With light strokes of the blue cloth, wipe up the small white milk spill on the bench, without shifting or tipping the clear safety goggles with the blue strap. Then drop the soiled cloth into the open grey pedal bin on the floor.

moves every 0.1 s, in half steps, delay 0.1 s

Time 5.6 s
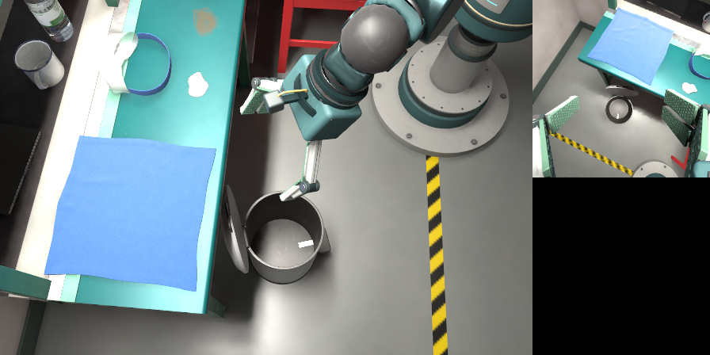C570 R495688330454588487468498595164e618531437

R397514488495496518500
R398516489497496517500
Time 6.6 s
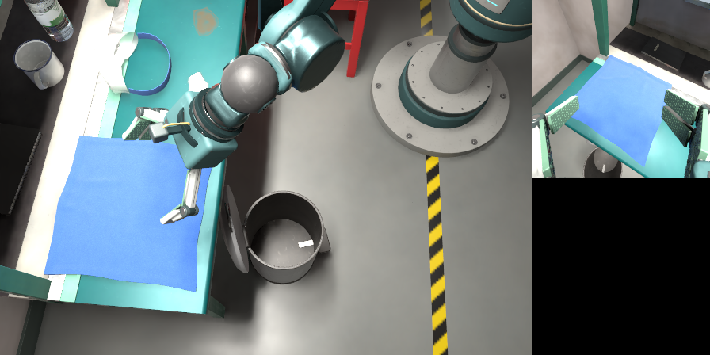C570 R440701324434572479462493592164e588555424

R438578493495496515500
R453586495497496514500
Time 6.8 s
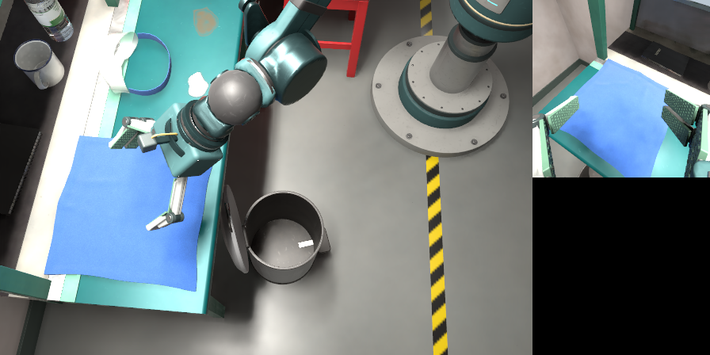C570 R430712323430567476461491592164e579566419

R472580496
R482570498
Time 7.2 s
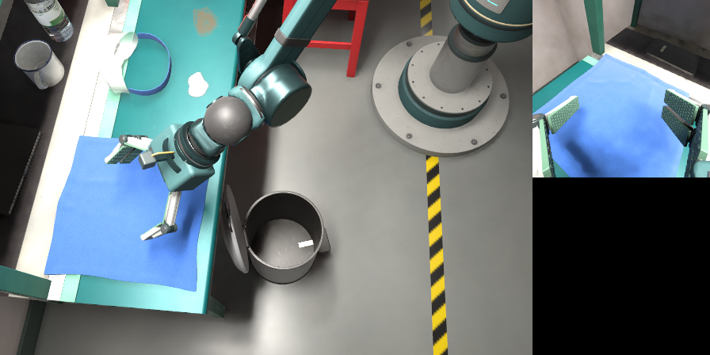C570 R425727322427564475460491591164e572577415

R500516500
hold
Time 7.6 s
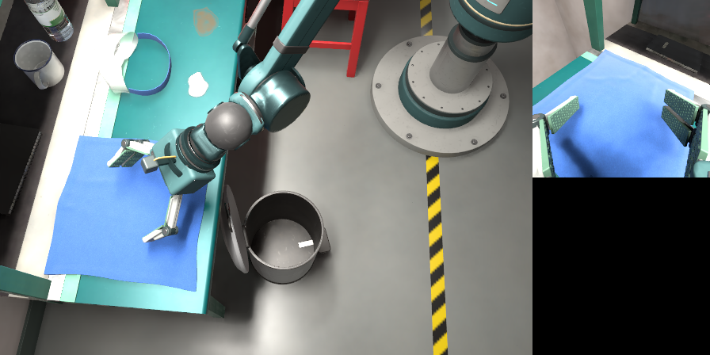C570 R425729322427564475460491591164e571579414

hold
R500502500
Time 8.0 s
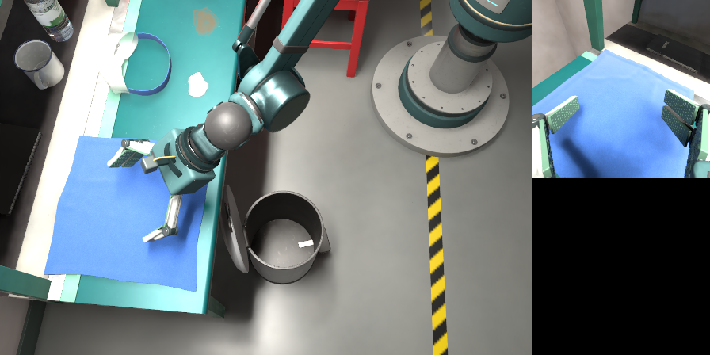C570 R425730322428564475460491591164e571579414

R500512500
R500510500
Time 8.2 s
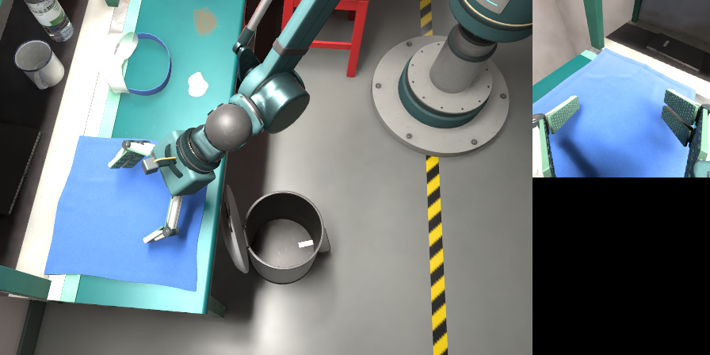C570 R425731322428564475460491591164e570580414

R500510500
R500512500
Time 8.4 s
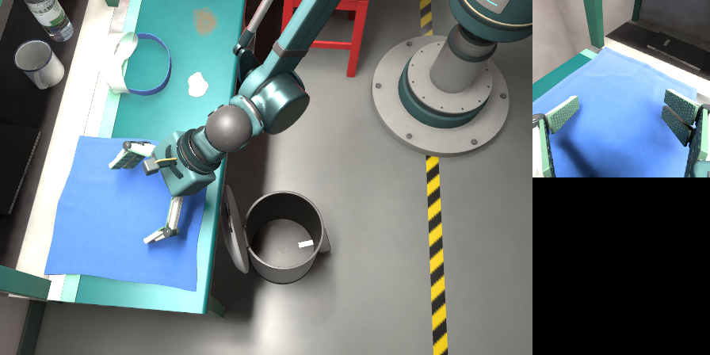C570 R425732322428564475460491591164e570581413

R500512500
R500512500
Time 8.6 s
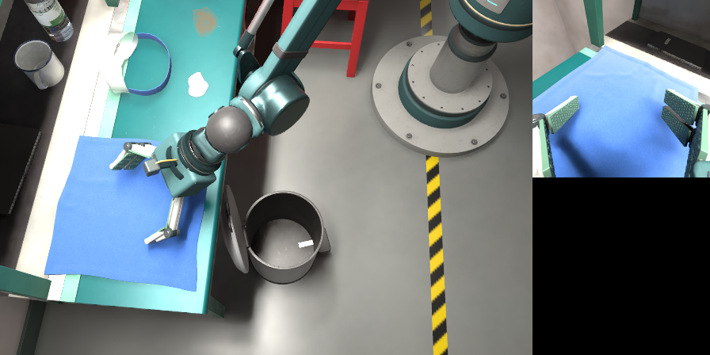C570 R425734322428564475460491591164e569582413

R500512500
R500512500
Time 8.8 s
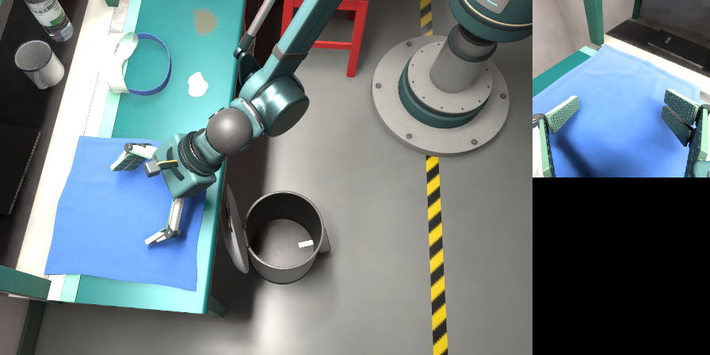C570 R425735322428564475460491591164e569582413

R500510500
R500510500
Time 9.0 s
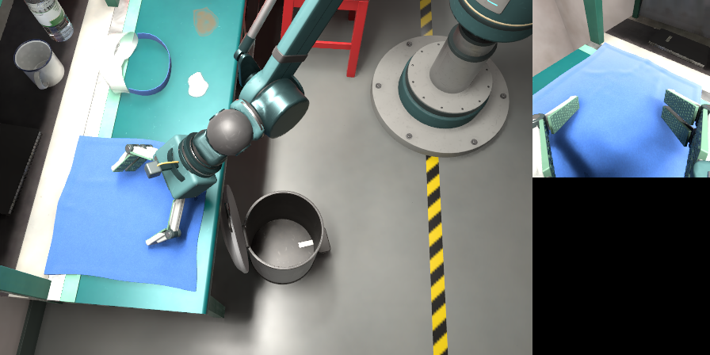C570 R425736322427564475460491591164e569583413

R500500500500500500500
hold
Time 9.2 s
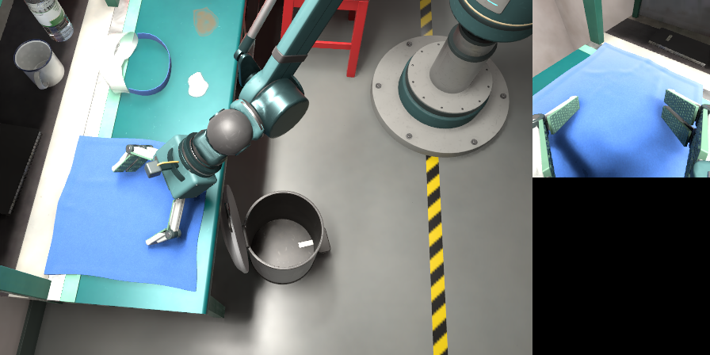C570 R425736322428564474460492591164e569583413

hold
hold
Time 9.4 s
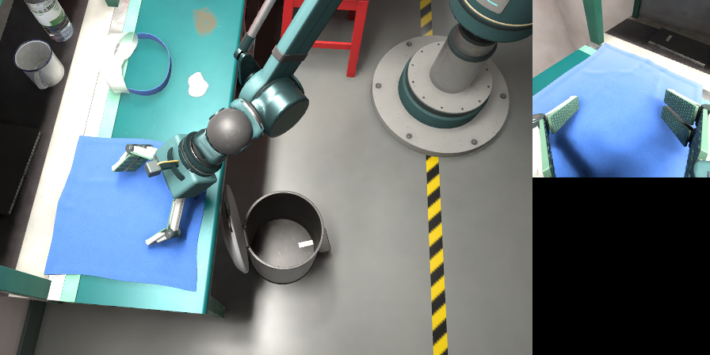C570 R425736322428564474460492591164e569583413

hold
hold
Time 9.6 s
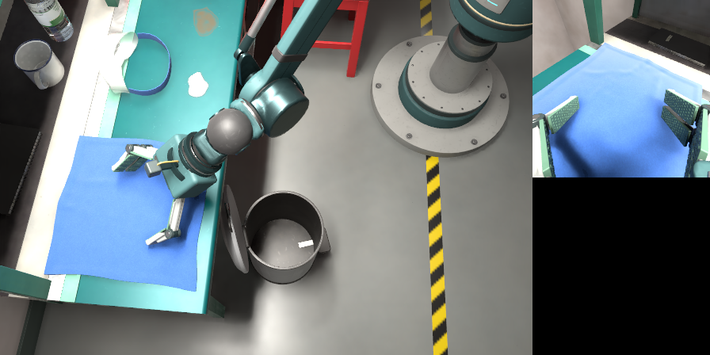C570 R425736322428564474460492591164e569583413

R500504500503500500500
R500506500503500500492
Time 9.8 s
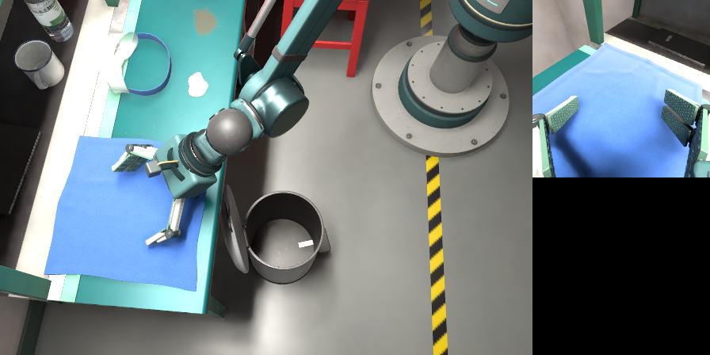C570 R425736322428564474460491591164e569583413

hold
R501506501501500501490
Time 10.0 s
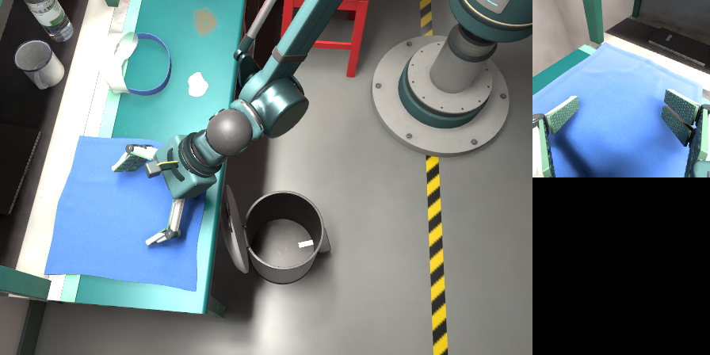C570 R425736322428564474460492591164e569583413

R503504500503500500490
R500508500503500500490
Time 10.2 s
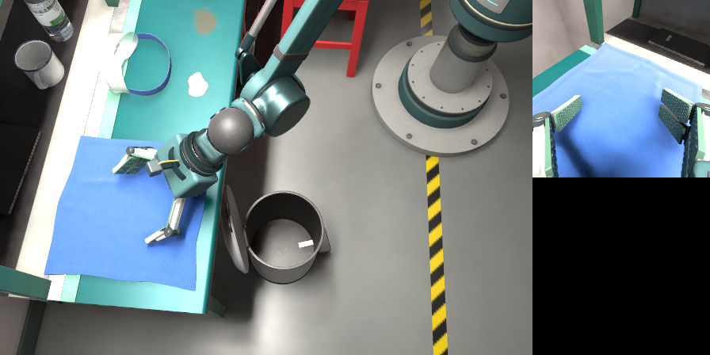C570 R426735322428564474460492591154e569583413

R500506500501500501490
R499510501501500501490
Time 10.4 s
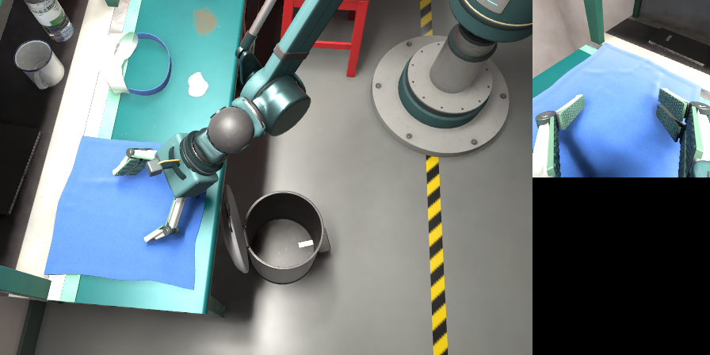C570 R426735322428564474460492591146e569582413

R500508500501500501490
R499510499501500501490
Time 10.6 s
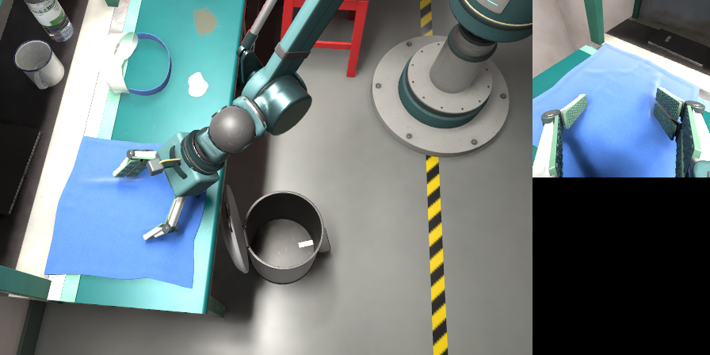C570 R427735323428564474460491591138e569582413

R499508499501500499490
R497510497501500499490
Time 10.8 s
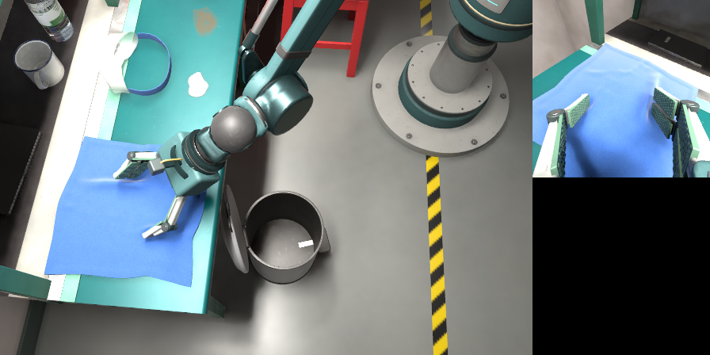C570 R427734323428564475460491591130e570581413

R499508499500500500490
R500508497500500500490
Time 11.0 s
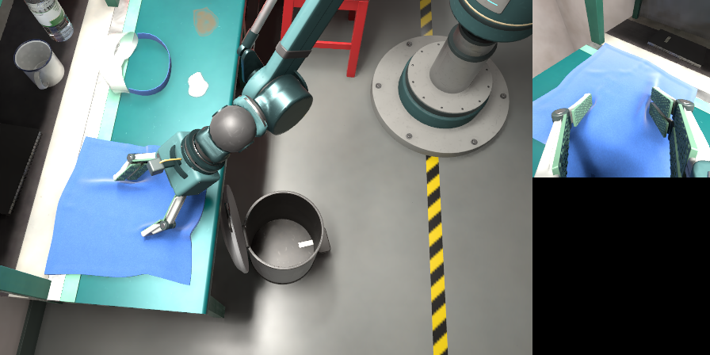C570 R427734323428564475460490591121e570581413

R499508499500500500490
R500508497497500500490
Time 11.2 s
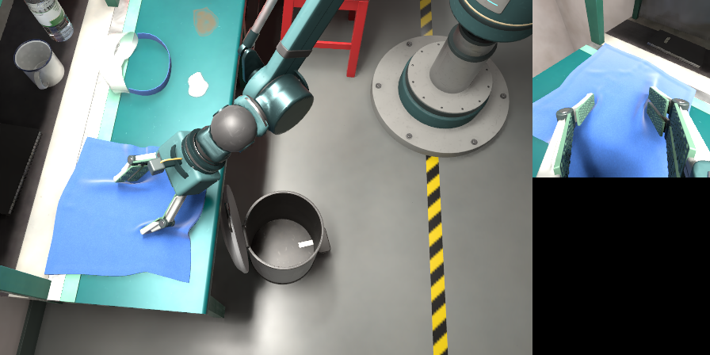C570 R427734323428564475460490591112e570581413

R500506497497500500490
R502506496499500499490
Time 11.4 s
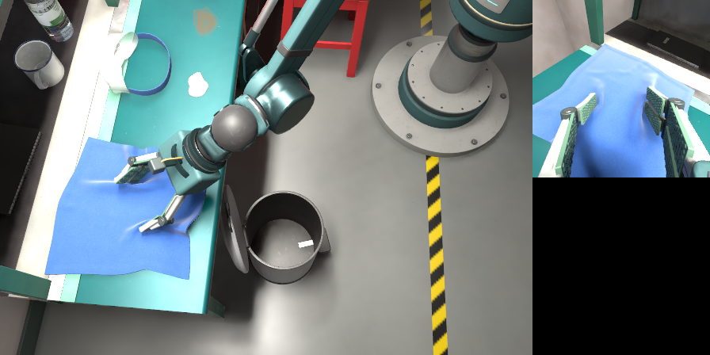C570 R427733323427564475460489591104e570580413

R502504496497500497490
R502506496496500498490
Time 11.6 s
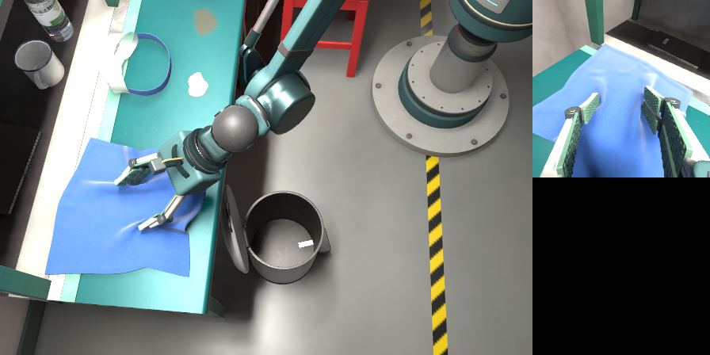C570 R428733323427564476460489591095e571580413

R502504496496500498490
R503504494496500498490
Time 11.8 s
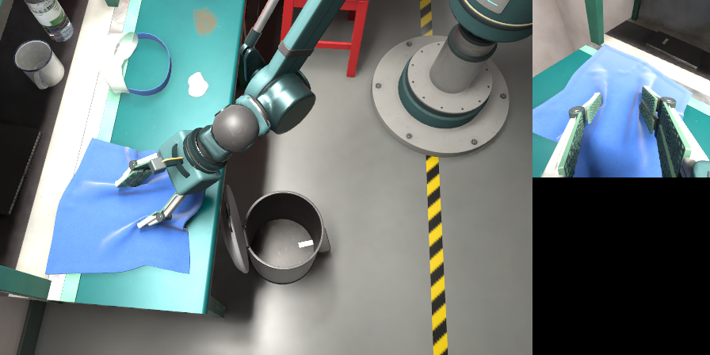C570 R428733323427564476460488591086e571580413

R503502497496500498490
R504502496494500497490
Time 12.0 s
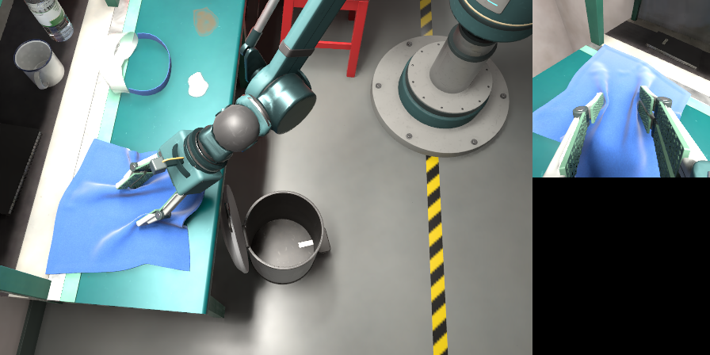C570 R428732323427564476460488591077e571579413

R503500497494500497490
R503502497496500498490
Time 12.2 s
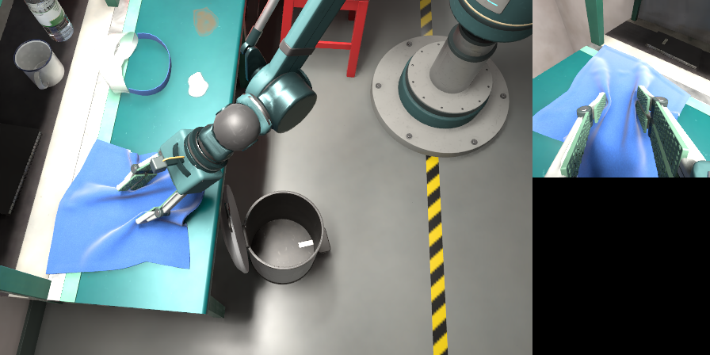C570 R428732323427564475460489591067e571579414

R503502497499500499490
R504502496497500497490
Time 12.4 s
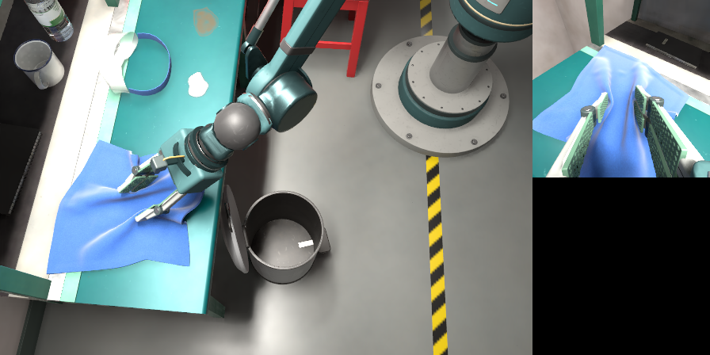C570 R429732323427564476460489591058e571579414

R503502497497500497490
R501502499497500500490
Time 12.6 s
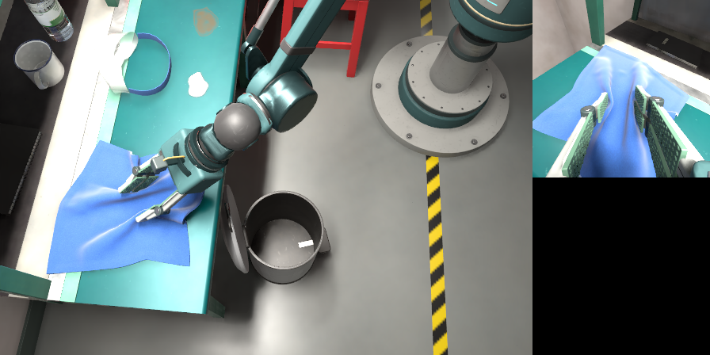C570 R429732323427564475460490591058e571578414

hold
R499502499499500499500
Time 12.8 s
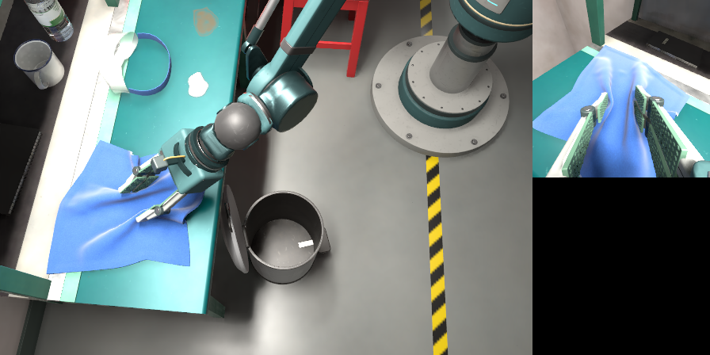C570 R429732323427564475460490591054e571578414

R500502497499500499490
R500504497499500499490
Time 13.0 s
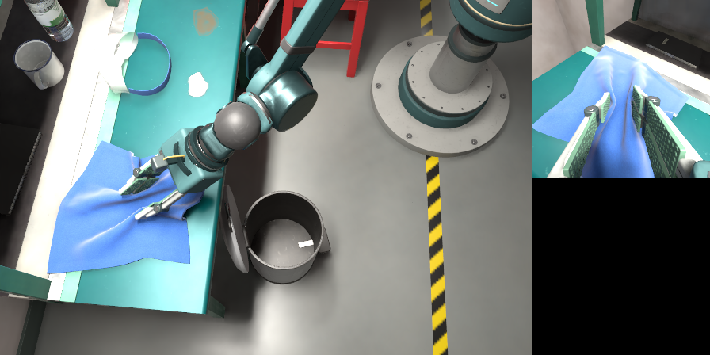C570 R429731324427564475460490591045e571578414

R500504497499500499490
R500504497499500499490
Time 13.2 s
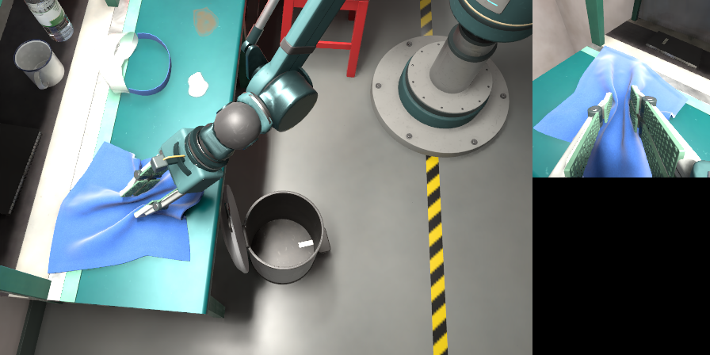C570 R429731324427564475460490591036e571578414

R502504496499500499490
R500504497497500500490
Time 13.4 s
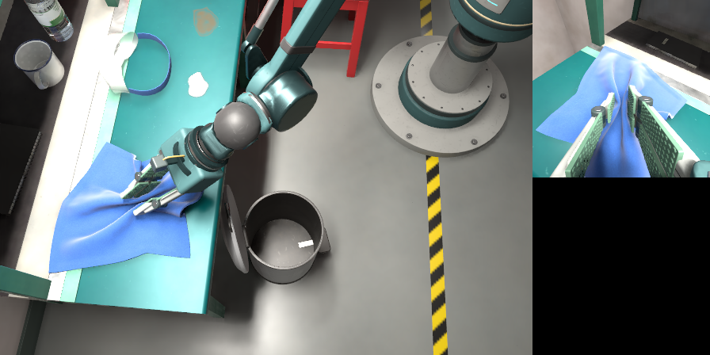C570 R429731324427564476460490591026e572578414

R500504497497500500490
R500504497499500499490
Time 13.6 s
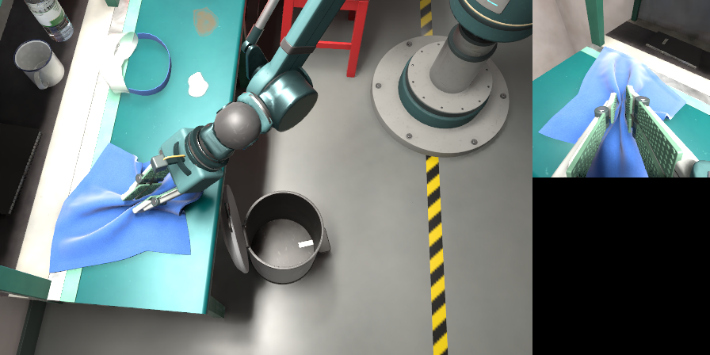C570 R429731324427564475460490591017e571578414

R502504496499500499492
R502504496499500499495
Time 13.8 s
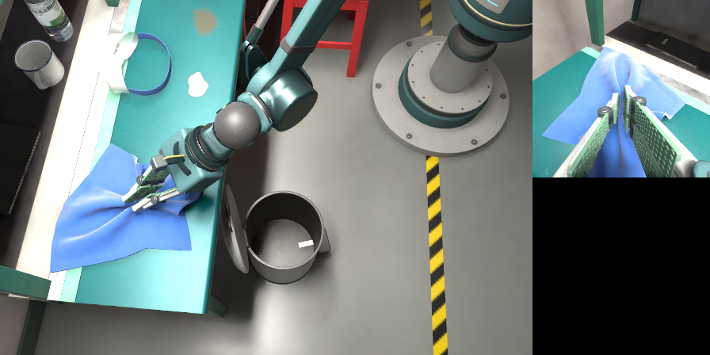C570 R429731324427564475460490591009e571578414

R500504497499500499495
hold
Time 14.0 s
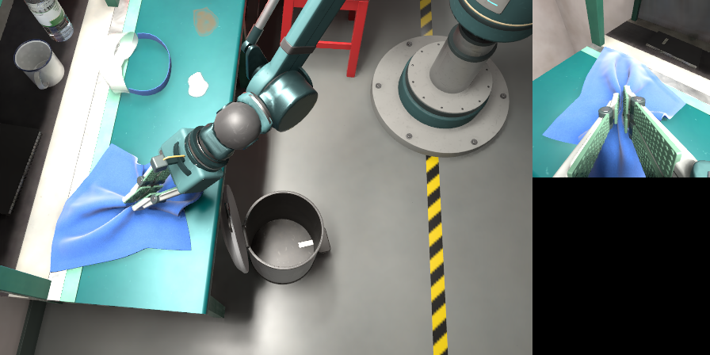C570 R429731324427564475460490591007e572578414

hold
R501494499
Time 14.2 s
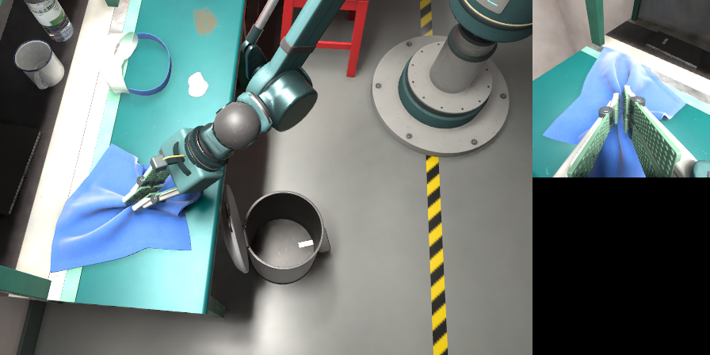C570 R429731324427564475460490591007e571578414

R504478502
R507450507
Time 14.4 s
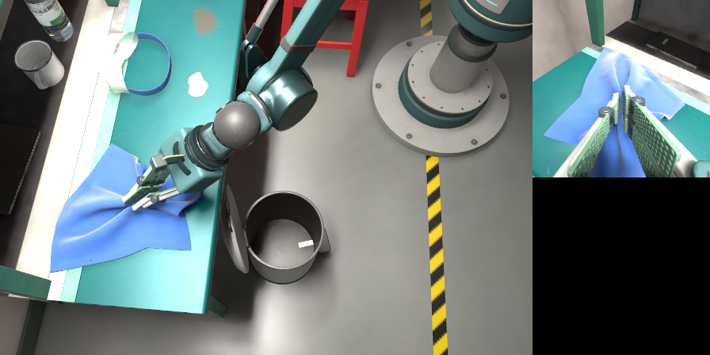C570 R429729324428564475460490591007e572576415

R508426512
R511408514
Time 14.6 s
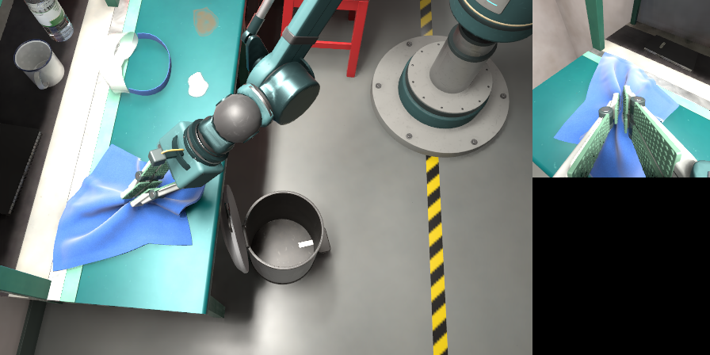C570 R430721325428565475460490591007e575571417

R511398517499502501500
R512394522499504501500
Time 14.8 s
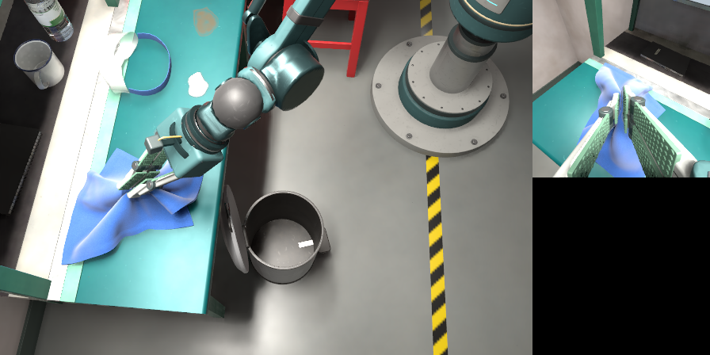C570 R431710327428565476461490591007e580563421

R516394526499506501500
R523402536499506501500
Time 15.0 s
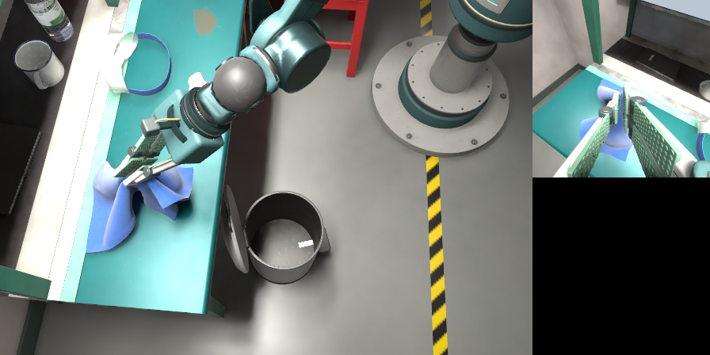C570 R433701329428565477462491592007e583559424

R533410549499506501500
R541426563497506503500
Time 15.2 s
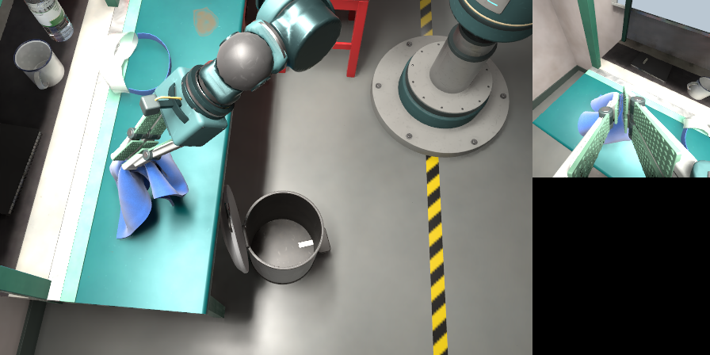C570 R437688335428565478464491593007e591548431

R550444576498506504500
R556464585500506503500
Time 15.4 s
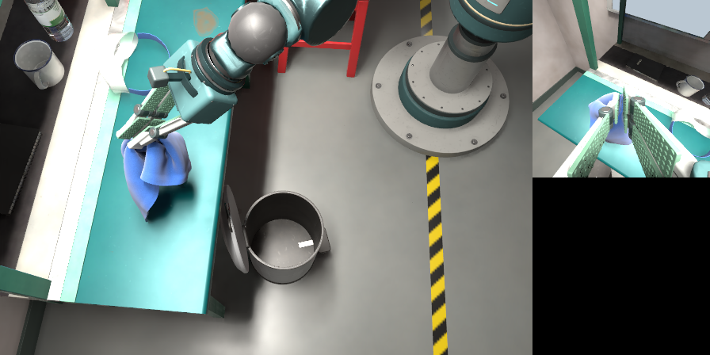C570 R441682341427565479465492593007e594544434

R560480589500508500500
R561492591500508500500
